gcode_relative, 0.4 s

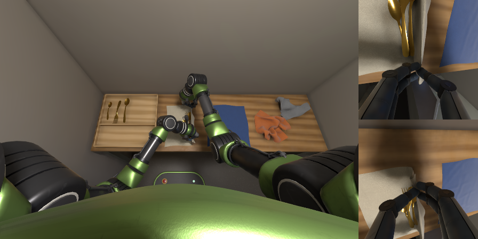R 565 -75 75, 0 -26 -97, 1 -97 26, 0, tips 0 -7 145, 12 4 147, -12 4 146. L 357 -69 74, 0 -26 -97, -6 -96 26, 0, tips 0 6 146, 12 -5 147, -12 -5 147. Base. Head 0 66. Camera 93 0 916, 41 0 -91, 0 -100 0

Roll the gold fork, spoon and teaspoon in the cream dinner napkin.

T1 G91 G1 X0.4 Y19.8 Z-10.7 A-4.6 B-0.3 C0.0 S0.0
T2 G91 G1 X-0.1 Y18.1 Z-10.4 A-4.5 B-0.3 C0.0 S0.0
